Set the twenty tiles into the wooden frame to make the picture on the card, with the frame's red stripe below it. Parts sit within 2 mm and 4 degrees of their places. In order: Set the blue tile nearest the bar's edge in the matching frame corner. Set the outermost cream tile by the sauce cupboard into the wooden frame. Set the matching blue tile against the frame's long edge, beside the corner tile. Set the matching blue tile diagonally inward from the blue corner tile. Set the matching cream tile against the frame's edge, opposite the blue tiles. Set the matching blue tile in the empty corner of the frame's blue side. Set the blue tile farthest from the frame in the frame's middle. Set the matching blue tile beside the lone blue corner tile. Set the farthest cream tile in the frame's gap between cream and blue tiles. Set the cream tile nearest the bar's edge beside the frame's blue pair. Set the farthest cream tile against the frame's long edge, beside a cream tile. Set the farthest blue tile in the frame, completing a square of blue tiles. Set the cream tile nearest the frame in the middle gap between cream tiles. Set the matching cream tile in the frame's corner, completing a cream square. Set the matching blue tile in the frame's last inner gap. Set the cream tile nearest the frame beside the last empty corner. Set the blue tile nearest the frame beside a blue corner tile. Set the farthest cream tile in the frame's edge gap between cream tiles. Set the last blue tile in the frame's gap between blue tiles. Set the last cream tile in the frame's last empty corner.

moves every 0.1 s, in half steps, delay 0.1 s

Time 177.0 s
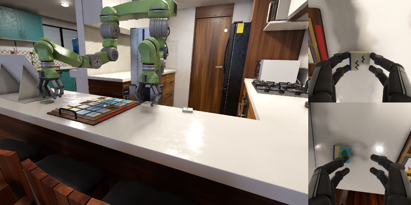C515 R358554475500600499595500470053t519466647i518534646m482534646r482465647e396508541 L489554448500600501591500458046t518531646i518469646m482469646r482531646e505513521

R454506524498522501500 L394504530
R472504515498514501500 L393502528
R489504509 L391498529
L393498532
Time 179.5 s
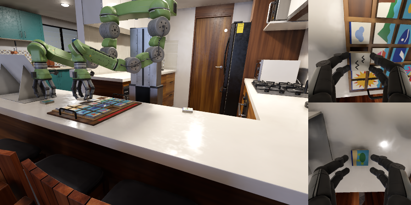C515 R349556479500600498590500457053t519466647i518534646m482534646r482465647e393509542 L407555471507599492590491458046t518531646i518469646m482469646r482531646e468513514

hold
hold
hold
R504508507t500497500i500503500m500503500r500497500 L501506506499502498500
R504520510500502500500t500496500m500504500 L501514509
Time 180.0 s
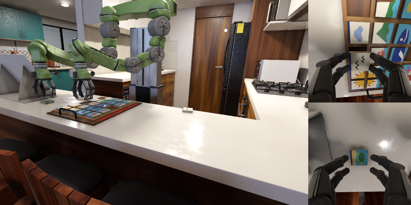C515 R349556479499600498590500457053t519466647i518535646m482534646r482465647e393509542 L407555471507599492590491458046t518531646i518469646m482469646r482531646e468513514

R504528510 L502518508
R504528507 L503516505498502501500
R505524504r500499500 L504514502
R503516501 L504510502
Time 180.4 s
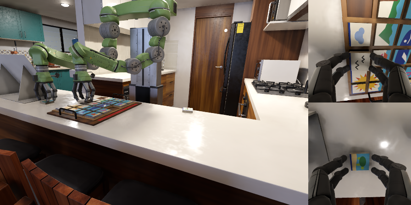C515 R350561481500600499590500456059t519462647i518537646m482538646r482463646e394512543 L407559472507599491589490457046t518531646i518469646m482469646r482531646e469515515

L500504504
R503500501 L498500508
L501500506507500500500
L503502501513500502500
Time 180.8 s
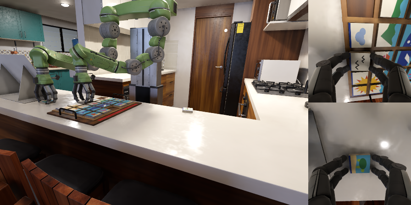C515 R350563480500600499590500456059t519462647i518537646m482538646r482462646e394513543 L407560472507599491589490456046t518531646i518469646m482469646r482532646e468515515

L503502501511500503500
hold
hold
Rt500503500i500498500m500497500r500503500 Lt500487497i500517496m500517496r500482496
